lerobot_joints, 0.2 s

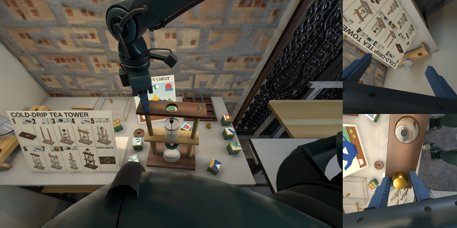R joints 136 6 -130 98 -42 61 150, 416 -19 374, -1 0 -100, -100 -3 1, 40. L joints 102 89 -81 130 78 -94 64, 385 398 415, 43 19 -88, -42 91 -1, 107. Torso joints 488. Base. Head -15 48. Camera 105 -20 654, 65 -17 -74, -26 -97 0
{"right_j1.pos": 135.7, "right_j2.pos": 6.2, "right_j3.pos": -130.3, "right_j4.pos": 97.9, "right_j5.pos": -41.7, "right_j6.pos": 61.2, "right_j7.pos": 149.7, "right_grip.pos": 36, "left_j1.pos": 102.3, "left_j2.pos": 89.3, "left_j3.pos": -80.9, "left_j4.pos": 130.2, "left_j5.pos": 78.4, "left_j6.pos": -94.0, "left_j7.pos": 63.5, "left_grip.pos": 97, "t1.pos": 487.5, "forward.pos": 0.0, "left.pos": 0.0, "turn_left.pos": 0.0, "pan.pos": -15.0, "tilt.pos": 48.1}

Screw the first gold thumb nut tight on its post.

{"right_j1.pos": 134.8, "right_j2.pos": 6.9, "right_j3.pos": -129.2, "right_j4.pos": 98.0, "right_j5.pos": -43.2, "right_j6.pos": 62.0, "right_j7.pos": 144.7, "right_grip.pos": 36, "left_j1.pos": 102.3, "left_j2.pos": 89.2, "left_j3.pos": -80.9, "left_j4.pos": 130.2, "left_j5.pos": 78.4, "left_j6.pos": -94.0, "left_j7.pos": 63.5, "left_grip.pos": 97, "t1.pos": 487.5, "forward.pos": 0.1, "left.pos": 0.2, "turn_left.pos": 0.0, "pan.pos": -15.1, "tilt.pos": 48.0}
